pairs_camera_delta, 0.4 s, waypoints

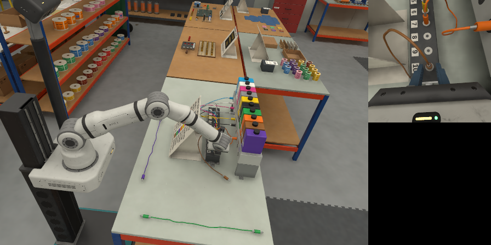R 183 156 1411, 0 29 96, 99 12 -4, 30. Base. Camera 1066, 7 -78 -62

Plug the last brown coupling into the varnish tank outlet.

position x=-3 y=-19 z=-62 rotation rx=-3.3 ry=+1.6 rz=+6.2 | base forward=+0 left=+0 turn_left=+0.0
